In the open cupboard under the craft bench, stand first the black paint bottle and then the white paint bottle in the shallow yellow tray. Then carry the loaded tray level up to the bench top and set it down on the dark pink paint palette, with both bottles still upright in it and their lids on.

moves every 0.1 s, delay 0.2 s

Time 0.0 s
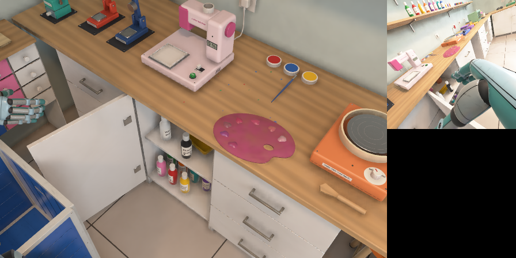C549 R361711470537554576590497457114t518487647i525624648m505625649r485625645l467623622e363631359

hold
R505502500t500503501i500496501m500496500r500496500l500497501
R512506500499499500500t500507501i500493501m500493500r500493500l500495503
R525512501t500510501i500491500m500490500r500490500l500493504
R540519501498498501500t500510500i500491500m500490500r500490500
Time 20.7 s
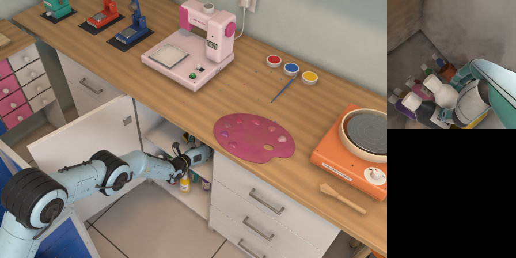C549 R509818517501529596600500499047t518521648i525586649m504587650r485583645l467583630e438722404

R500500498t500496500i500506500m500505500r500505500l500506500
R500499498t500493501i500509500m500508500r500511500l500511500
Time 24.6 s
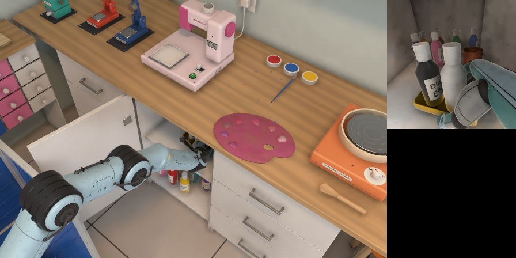C549 R507832521469576558578486560071t518510648i525598650m505599650r485598645l467605630e452720407

Rt501527498i500497499m500498499r500499499l500499500
Rt502539495i499487498m500491499r500495499l500499500
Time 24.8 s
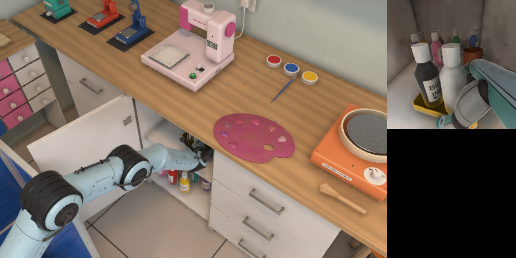C549 R507832521469576558578486560071t518506648i525593650m505597649r486593645l467607630e452720407

Rt501538494i499483498m500488498r500494499l500498501
Rt500538492i499481497m501482497
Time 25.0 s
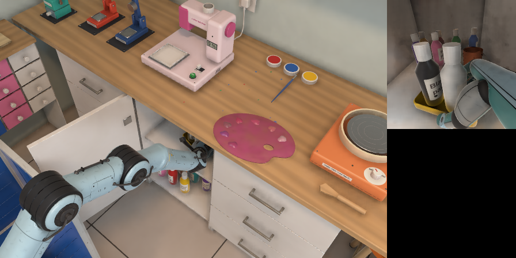C549 R507832521469576558578486560067t519512648i525594649m505599649r485597645l467606630e452720407

Rr501492499
Rl500500499
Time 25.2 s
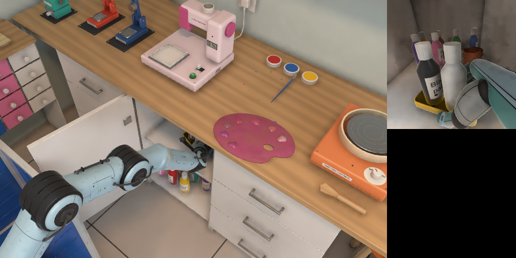C549 R507832521469576558578486560065t520513648i525593649m504599649r485597645l467605630e452720407

hold
R500500500
R500497499501500501500
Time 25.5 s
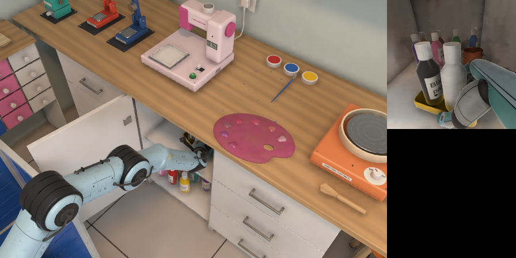C549 R507832521469576558578486560065t520512648i525592649m504598649r485596644l467605630e452720407

R500493499502500501500t498540492
R500490499504500500500
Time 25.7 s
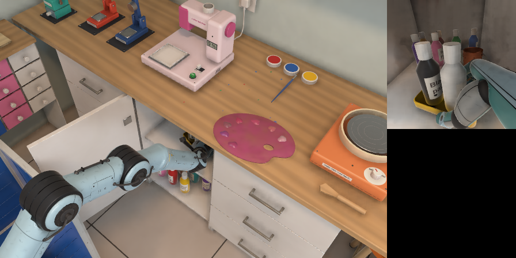C549 R507832521470576558578485560065t521512648i525592649m504597649r485595645l468604631e452720407

R500488500504500500500
R500490500503500500500t497540492i500483497l499503499
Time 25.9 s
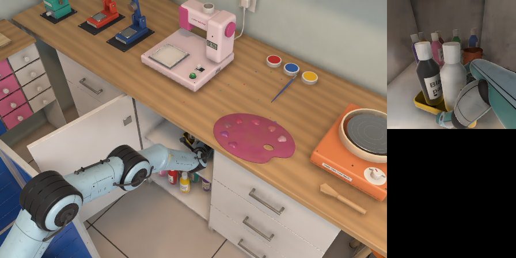C549 R507832521469575558578486560065t521512649i525592649m504597649r485595645l468603631e453720407

hold
Rt496540491
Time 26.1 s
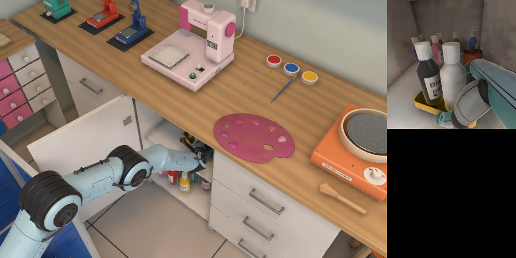C549 R507830521469574560578484560065t521512649i525592649m504597649r485595645l468603631e452720406

R500498500501500500500
hold
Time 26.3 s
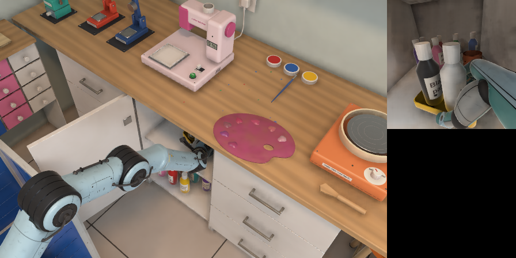C549 R507829521469573561578483560065t521512649i525592649m504597649r485595645l468604630e452719406

hold
R497498496
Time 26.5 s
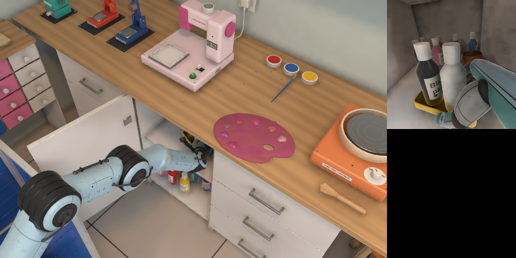C549 R507828521469573561578483560065t520511648i525591649m504597649r485595645l468605630e452719406

R492496490
R485492482
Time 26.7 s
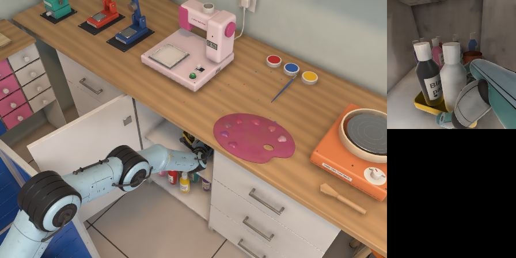C549 R507828521469573561578483560065t520511648i525591649m504597649r485595645l468605630e452719406

R479488474
R471484464
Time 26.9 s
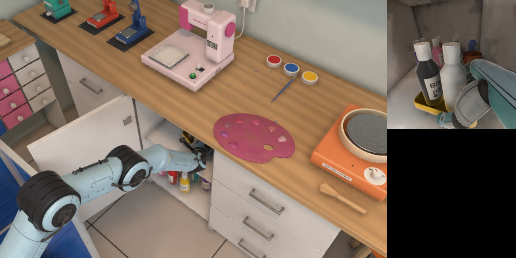C549 R506828520469573561578483560065t520511648i525591649m504597649r485595645l468605630e452718405

R464482456t496540492i500484497l499501500
R459480450e475459469
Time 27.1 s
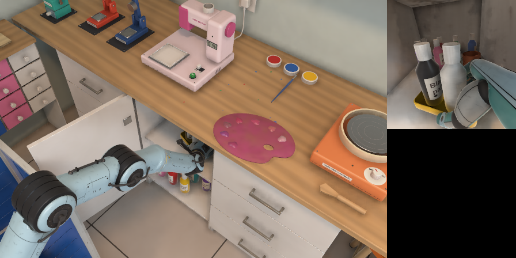C549 R503827516469573562579483559065t520511648i525591649m504597649r485595645l468605630e450715403

R456478446
R455477444
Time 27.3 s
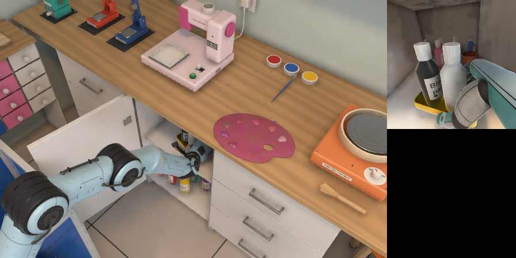C549 R498824510470573562579483559065t519511648i525591649m504597649r485595645l468605630e447709400

R455476444
R457474444
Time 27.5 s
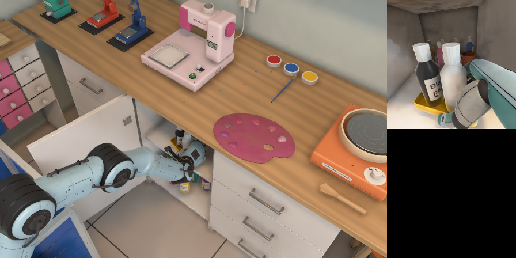C549 R492821502470573562579482559065t517512648i525591649m504597650r485596645l467606630e443702394

R460471443
R466466443
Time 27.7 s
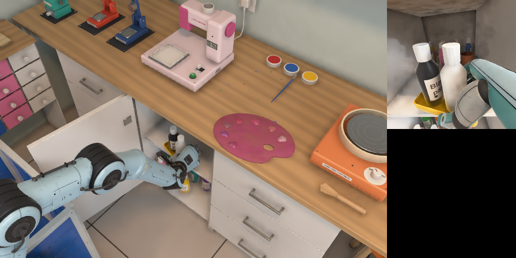C549 R485817493470573562579482559065t517512648i525591649m504597650r485596645l467607630e439695389

R473460443e481448464
R482453446e484446463
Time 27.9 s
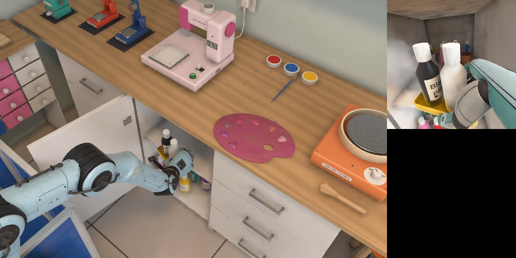C549 R478813484470573562579482559065t517512648i525591649m504597650r485596645l467607630e434688383

R490448448
R501443453
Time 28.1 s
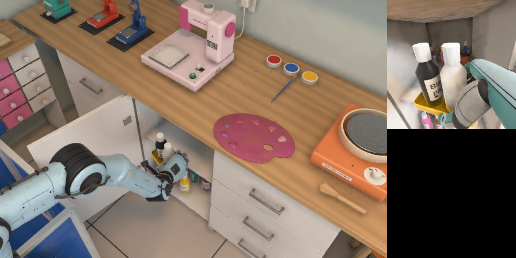C549 R474807475471573562579482559065t517512648i525591649m504597650r485596645l467607630e431681377

R510440457t500540492m501484496l499498500
R519438462
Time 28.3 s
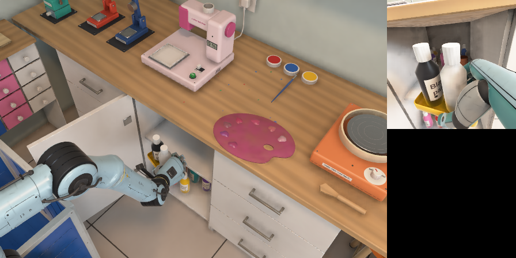C549 R472799466470573562579482559065t517512648i525591649m504597650r485596645l467607630e428672371

R525438466
R530437469l500498500
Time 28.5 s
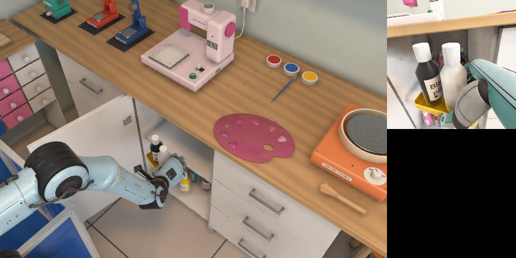C549 R473790459470573562579482559065t517512648i525591649m504597650r485596645l467606630e426664365

R532437471
R534436472
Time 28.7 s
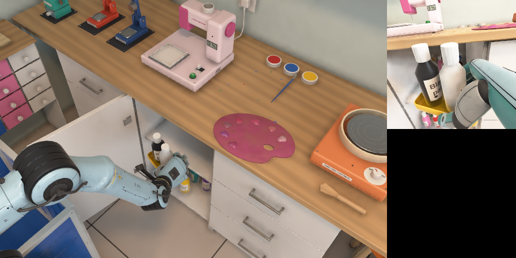C549 R476780454470573562579482559065t517512648i525591649m504598649r485596645l467604630e425657359

R534437472t501540492l500498500e492466475
R536437474
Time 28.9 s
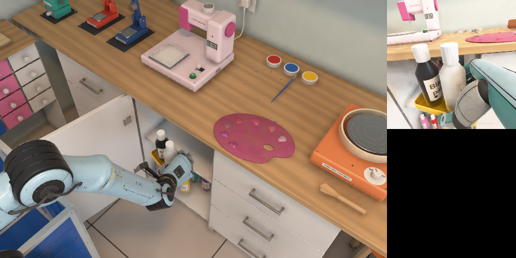C549 R481771449470572562579482559065t517512648i525591649m504598649r485596645l467603630e424650355

R539438476
R544441480l500498500
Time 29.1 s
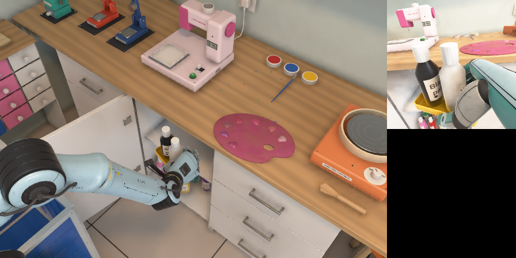C549 R487761445470572562579483559065t517512648i525591649m504598649r485596645l467602630e423645351

R550444484
R556451491
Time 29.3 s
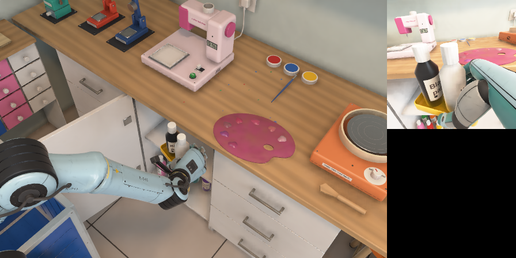C549 R492751441469572562579483559065t517512648i525591649m504598649r485596645l467601630e422640348

R562459499
R566469508i499484497l500498500
